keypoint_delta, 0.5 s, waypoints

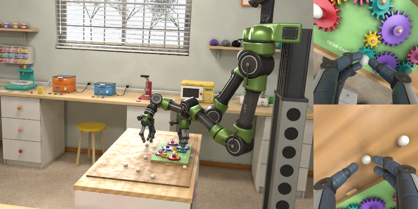R -31 621 2028, 0 100 0, 64 0 77, 28, tips 0 -23 145, 12 22 147, -12 22 146. L 166 590 1897, 0 100 0, -30 0 95, 10, tips 0 13 145, 12 -14 146, -12 -14 147. Base. Camera 1434, 1 20 98, 100 -4 0

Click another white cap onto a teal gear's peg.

R500502500497500497503500503t500500500i500500500m500500500 L502504507503500493497500511t500484493i500513495m500514495 B500500500
